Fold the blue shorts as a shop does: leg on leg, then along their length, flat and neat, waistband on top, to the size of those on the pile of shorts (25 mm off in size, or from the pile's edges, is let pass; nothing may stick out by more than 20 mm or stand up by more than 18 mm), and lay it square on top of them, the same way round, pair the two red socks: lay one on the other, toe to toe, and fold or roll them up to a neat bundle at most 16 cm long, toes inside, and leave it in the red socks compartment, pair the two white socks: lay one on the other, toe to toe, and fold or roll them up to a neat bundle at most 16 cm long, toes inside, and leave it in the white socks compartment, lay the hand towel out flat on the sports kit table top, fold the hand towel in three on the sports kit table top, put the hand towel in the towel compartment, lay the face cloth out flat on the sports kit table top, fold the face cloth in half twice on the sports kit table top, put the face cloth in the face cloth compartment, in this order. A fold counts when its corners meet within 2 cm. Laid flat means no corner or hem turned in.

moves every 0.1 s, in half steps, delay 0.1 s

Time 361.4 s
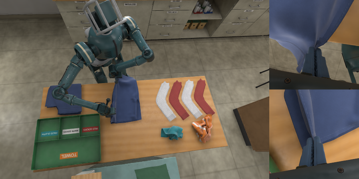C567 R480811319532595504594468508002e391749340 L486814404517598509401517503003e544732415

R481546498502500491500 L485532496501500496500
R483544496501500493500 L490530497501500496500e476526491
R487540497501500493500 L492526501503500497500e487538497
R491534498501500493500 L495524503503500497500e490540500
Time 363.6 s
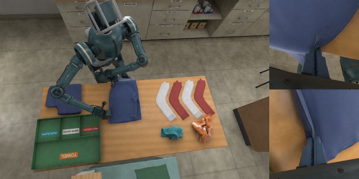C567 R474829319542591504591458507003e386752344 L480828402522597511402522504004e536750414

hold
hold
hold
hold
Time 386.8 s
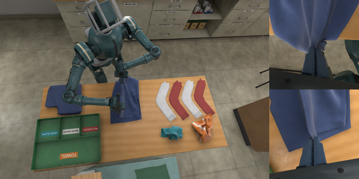C567 R496796325523597503597477508002e410747334 L497801400510599512401509510002e559736425

hold
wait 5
R503498500
R510490498 L501500496
R518482494 L502502488
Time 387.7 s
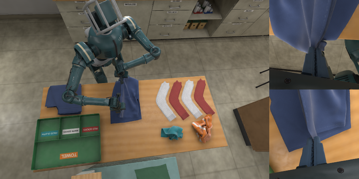C567 R496796325522597503597478509002e410747334 L497801400510599513401508510002e559736425

R523480490 L498502483498500499500
R522482489 L495504481
R511492486498500499500 L492506481498502499500
R500504484498500496500 L488512483498504499500
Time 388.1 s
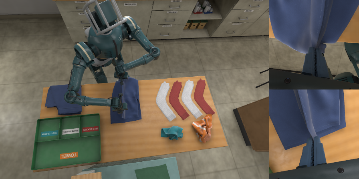C567 R500793323522597503597478509002e414746333 L497802397510599512401509510002e558736424

R485520483499500494500 L485516483500506497500
R476530485501500496500 L485518483500506497500
R472532487501500496500 L484522485500506497500
R468532489499500494500 L483524489501504498500
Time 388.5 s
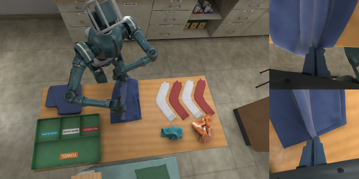C567 R498796320525597503596475509002e411748334 L494805394512599511401511514002e553738421

R469530490501500493500 L483522492501504498500
R474530494502500494500 L487518494500504497500
R475530495502500494500 L487518497500504497500
R474530494499500494500 L486518499
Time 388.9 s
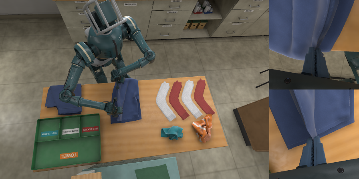C567 R492803318529596503595471508002e404749336 L491810392514598512402512517002e549740418

R473528496499500494500 L483518499501502498500
R474528497499500494500 L484520497501504496500
R476528498502500494500 L487520497
R477530500502500494500 L487518500500504497500
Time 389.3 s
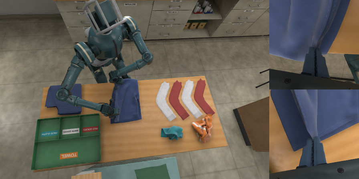C567 R486809317533594503594467508002e397750338 L487814391516598512403514519002e545743416

R478532498499500494500 L487518500
R480534496499500494500 L487520500501504498500
R480534496501500496500 L490522500
R480534499501500496500 L488522498501504496500
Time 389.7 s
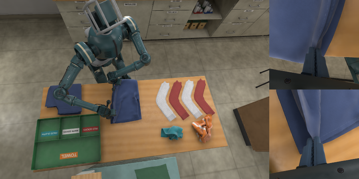C567 R482816317537593504593463509002e392751340 L485818391518598512403515521002e541745415

R482534501501500496500 L487522500
R483534499501500496500 L487522500501504498500
R484530500501500496500 L489522501501504498500
R487528503499500494500 L490520502
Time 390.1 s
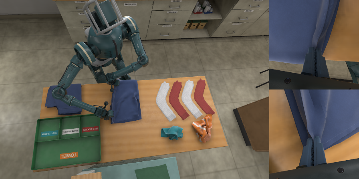C567 R478823317539592505591460508002e389752342 L482823391520597512404517524002e537747413

R490522502 L490516502500502497500
R493516499 L494512501
R496510499
L500502500
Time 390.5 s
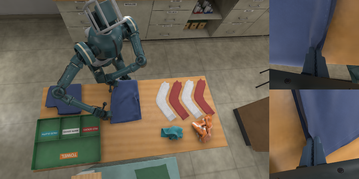C567 R476827317542591504590458508002e388753343 L480826392522597512405518525002e534749413

hold
hold
R503500497 L500502497
R507500495 L501502496
R508500493 L502502494
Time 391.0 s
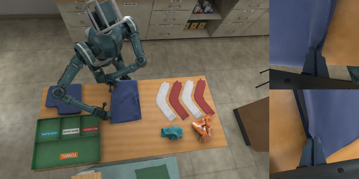C567 R476828317542591504590458508002e388753343 L480826391522597512405518525002e534750413

R508500493 L505502494
hold
hold
hold
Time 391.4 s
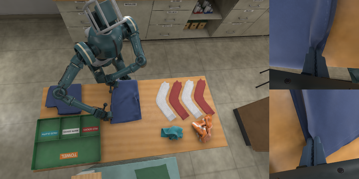C567 R477828316542591504590458508002e389754342 L481827390522597512405518525002e534750413

R500500500501500498514 L500500500500500500514
R500500500501500498512 L500500500500500500512
hold
R500500500
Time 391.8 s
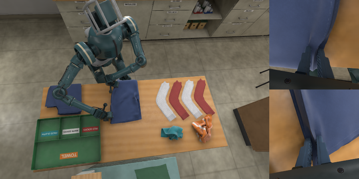C567 R477828315542591505590458508014e389754343 L481827390522597512405518525014e534750413

hold
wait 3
R493480499 L494480498
R483460499499500502500 L491462495
R480454496498500506500 L494454495496492505500
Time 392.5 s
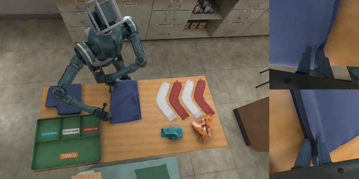C567 R477827316542591505590458508014e389753343 L481825390522597512405518525014e534749412

R484462497498500512500 L500456497492484509500
R493466499499502517500 L511460496490478512500
R495470503498500519500 L515466494489476514500
R495474506498500519500 L519472492489474514500
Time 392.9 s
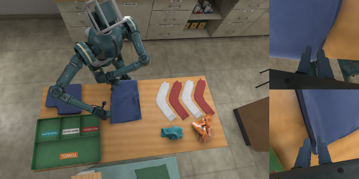C567 R473817315533594503594466508014e387749343 L481815389514599509402513512014e539744414

R495478506498500519500 L522476492490474515500
R498480506499500520500 L526478490489474517500
R499482504498500519500 L531480487489474514500
R499482504497498516500 L534480484494472508500
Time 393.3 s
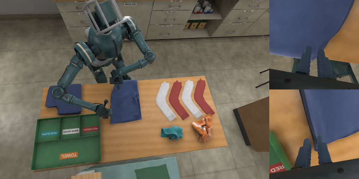C567 R472813316520598502598480508014e390749341 L486810387501600502400502493014e550743419

R501484506497494513500e519492489 L539482480497472503500
R503484505498492512500 L547482474500472500500
R505482504498492512500 L559482468500472500500
R506482505498492512500 L567482464500472500500
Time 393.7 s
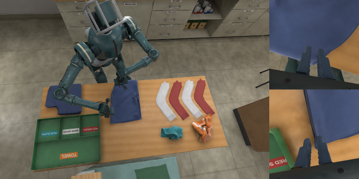C567 R473809317511599501599489513014e394747339 L495806382499600500404499472014e557741423

R507484503498492512500 L570484464500474500500
R507488503498492512500 L569486463501476498500
R509490502498494509500 L566490463500478497500
R509492502498496506500 L553494466498482499500
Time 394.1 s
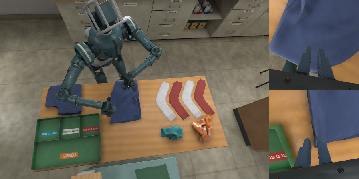C567 R474806318502600500598498518014e399747337 L510803374499600500411500455014e562739427

R507494501499496504500 L540496473500486500500
R504498501 L524498483
hold
hold
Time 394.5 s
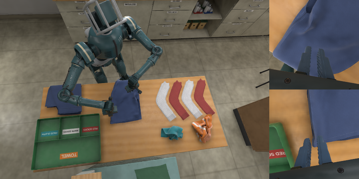C567 R475805318500600499598500521014e402747336 L517802369499600500415500447014e563739428

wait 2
R503500500 B500500499
R504500501500498500500 L502500501500498500500 B500501497
R506500499 L502500504 B501502495
R508500499500498500500 L503500505500496500500 B501502494
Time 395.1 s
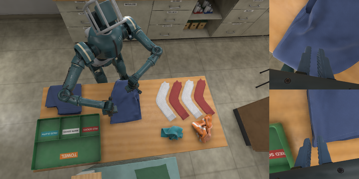C567 R475805318500600499598500521014e402748336 L517802369500600500415500447014e563739428

R510500500500496500500 L505500504 B501502493
R512500501 L505500504500496500500 B501503491
R513500500500496500500 L505500507500496500500 B502504489
R516500499500494500500 L507500508500496500500 B502504488
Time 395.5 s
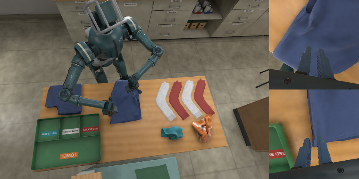C567 R475805318500600499598500521014e403748337 L517802369500600500415500447014e564739427

R517500500500494500500 L508500509500494500500 B502504487
R519500502500494500500 L508500509500494500500 B502505485
R519500501500494500500 L507500510500494500500 B502506484
R520500499500494500500 L509500511500492500500 B502506483
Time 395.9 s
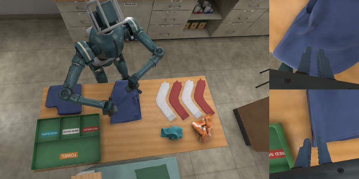C567 R476805318500600499598500521014e403748339 L517802369500600500415500447014e567739425

R522500500500492500500 L509500511500492500500 B502506482
R524500500500492500500 L509500511500492500500 B503506481
R526500500500492500500 L511500512500492500500 B503507480
R528500501500492500500 L513500513500492500500 B503507479
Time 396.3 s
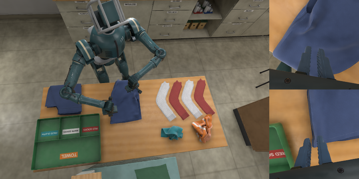C567 R476805319500600499598500521014e404749342 L517802370500600500415500447014e570738422

R528500501500492500500 L511500513500492500500 B503507478
R528500500500490500500 L511500513500490500500 B503507477
R530500501500490500500 L511500513500490500500 B503508476
R530500500500490500500 L513500514500490500500 B504508476
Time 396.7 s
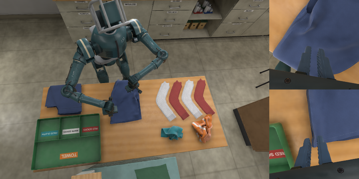C567 R476805318500600500598500521014e405750345 L517802370500600499415500447014e574738419

R530500502500490500500 L515500515500490500500 B504508476
R530500502500490500500 L513500513500492500500 B504508476
R530500501500490500500 L513500515500490500500 B503508475
R530500501500490500500 L512500517500490500500 B503509475
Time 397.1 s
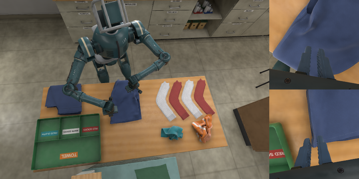C567 R476805318500600500598500521014e407750348 L517802369500600499415499447014e578738414

R532500501500490500500 L513500516500490500500 B503509474
R532500500498490499500 L514500514500490500500 B504508475
R532500502498490499500 L514500514502490501500 B504508475
R530500500500490500500 L512500515502490501500 B504508475
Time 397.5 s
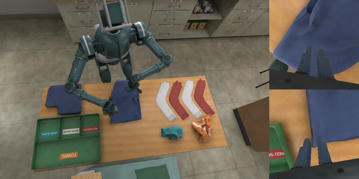C567 R476805319499600500598501521014e409751352 L517802370500600499415499447014e581738409

R530500500500490500500 L512500515500490500500 B503508475
R529500501500490500500 L512500514500490500500 B503508476
R529500502500492500500 L512500514500490500500 B503508477
R530500502500492500500 L513500514500492500500 B504508477
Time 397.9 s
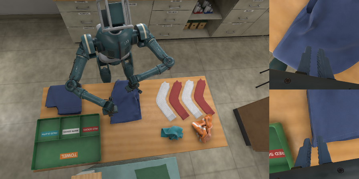C567 R476805319500600499598500521014e410751356 L517802369499600500415499447014e584738404

R529500501500490500500 L513500514500492500500 B503508478
R527500500500490500500 L511500513500490500500 B503507478
R525500500500492500500 L511500513500490500500 B503507479
R523500499500492500500 L510500512500492500500 B503506480
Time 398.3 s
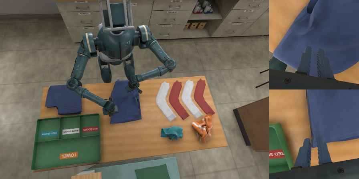C567 R476805319499600500598501521014e412751359 L517802370499600499415499447014e587738399

R522500500500492500500 L510502512500494500500 B503506481
R522498502500494500500 L508500510500494500500 B502506482
R520500499500494500500 L509500510500494500500 B502506483
R520500499500494500500 L509500509500494500500 B502505485
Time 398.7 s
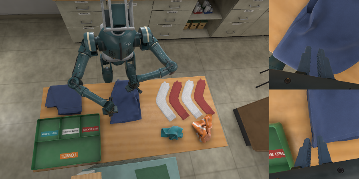C567 R476805319499600500598501521014e414751361 L517802370499600499415499447014e589738394

R518500501498494500500 L507500509500494500500 B502505486
R516500500498494500500 L505500507502494500500 B502504487
R514500502500496500500 L507500507 B502504488
R512500499500496500500 L506500505500496500500 B501503490
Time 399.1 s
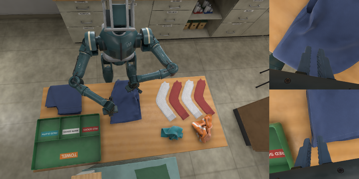C567 R476805319499600499598501521014e415751363 L517802370499600500415499447014e590738390

R510500501 L504500504 B501503492
R508500501500498500500 L504500504500498498500 B501502493
R506500501 L504500504500498498500 B501502495
R504502500500498500500 L502500502500498500500 B500501496
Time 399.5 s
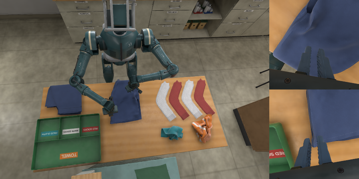C567 R476805319499600499598501521014e416751364 L517802370500600500415499447014e590738388

R504500500
hold
hold
R500500498500492500536 L507500487500494500512
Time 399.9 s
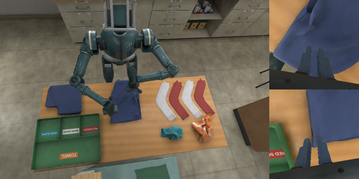C567 R476805319499600499598501521014e416751365 L517802370500600500415499447014e590738387

R500500496500482500500 L516500471500486500500
R503500492500474500500 L523498460500478500500
R503498488500470500500 L528498454500474500500
R503498488500468500500 L526500452500472500500
